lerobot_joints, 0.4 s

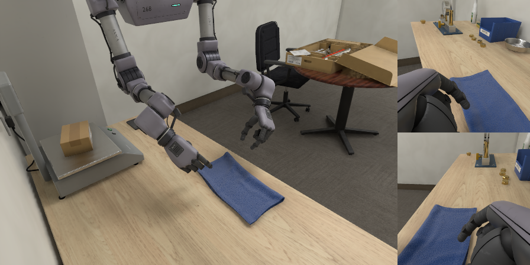R joints 8 -6 88 27 -62 6, 517 -106 112, -8 59 -80, 100 2 -9, 30, tips 15 15 125, 23 77 126, 5 43 74, -11 40 66, -27 37 60. L joints 6 -7 89 27 -61 7, 511 94 112, -8 -61 -79, -100 1 9, 32, tips 15 -14 125, 23 -78 126, 5 -43 74, -11 -40 66, -27 -38 59. Torso joints 718. Base. Camera 1152 -436 649, -77 39 -51, 49 87 -7
{"right_j1.pos": 7.6, "right_j2.pos": -6.0, "right_j3.pos": 87.7, "right_j4.pos": 27.1, "right_j5.pos": -62.0, "right_j6.pos": 6.1, "right_grip.pos": 32, "right_thumb_x.pos": 15.0, "right_thumb_y.pos": 15.0, "right_thumb_z.pos": 124.9, "right_index_x.pos": 23.2, "right_index_y.pos": 77.4, "right_index_z.pos": 125.8, "right_middle_x.pos": 5.0, "right_middle_y.pos": 43.2, "right_middle_z.pos": 74.2, "right_ring_x.pos": -11.3, "right_ring_y.pos": 39.8, "right_ring_z.pos": 66.4, "right_little_x.pos": -27.0, "right_little_y.pos": 37.2, "right_little_z.pos": 59.8, "left_j1.pos": 6.2, "left_j2.pos": -7.4, "left_j3.pos": 88.8, "left_j4.pos": 26.8, "left_j5.pos": -61.4, "left_j6.pos": 6.6, "left_grip.pos": 33, "left_thumb_x.pos": 15.5, "left_thumb_y.pos": -13.6, "left_thumb_z.pos": 124.5, "left_index_x.pos": 23.2, "left_index_y.pos": -77.6, "left_index_z.pos": 125.8, "left_middle_x.pos": 5.0, "left_middle_y.pos": -43.5, "left_middle_z.pos": 74.3, "left_ring_x.pos": -11.3, "left_ring_y.pos": -39.9, "left_ring_z.pos": 65.7, "left_little_x.pos": -27.1, "left_little_y.pos": -37.9, "left_little_z.pos": 59.1, "t1.pos": 717.8, "forward.pos": 0.0, "left.pos": 0.0, "turn_left.pos": 0.0}

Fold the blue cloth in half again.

{"right_j1.pos": 21.7, "right_j2.pos": -5.9, "right_j3.pos": 57.4, "right_j4.pos": 36.7, "right_j5.pos": -49.2, "right_j6.pos": -6.2, "right_grip.pos": 31, "right_thumb_x.pos": 15.0, "right_thumb_y.pos": 14.7, "right_thumb_z.pos": 124.6, "right_index_x.pos": 23.2, "right_index_y.pos": 75.6, "right_index_z.pos": 125.8, "right_middle_x.pos": 5.0, "right_middle_y.pos": 44.3, "right_middle_z.pos": 74.2, "right_ring_x.pos": -11.3, "right_ring_y.pos": 39.8, "right_ring_z.pos": 65.4, "right_little_x.pos": -27.0, "right_little_y.pos": 37.2, "right_little_z.pos": 58.8, "left_j1.pos": 19.6, "left_j2.pos": -7.5, "left_j3.pos": 59.6, "left_j4.pos": 36.1, "left_j5.pos": -48.6, "left_j6.pos": -4.5, "left_grip.pos": 30, "left_thumb_x.pos": 15.0, "left_thumb_y.pos": -16.7, "left_thumb_z.pos": 124.0, "left_index_x.pos": 23.1, "left_index_y.pos": -71.7, "left_index_z.pos": 125.3, "left_middle_x.pos": 5.0, "left_middle_y.pos": -43.6, "left_middle_z.pos": 74.0, "left_ring_x.pos": -11.6, "left_ring_y.pos": -39.9, "left_ring_z.pos": 65.8, "left_little_x.pos": -26.7, "left_little_y.pos": -38.0, "left_little_z.pos": 59.1, "t1.pos": 717.8, "forward.pos": 0.1, "left.pos": 0.3, "turn_left.pos": 0.0}
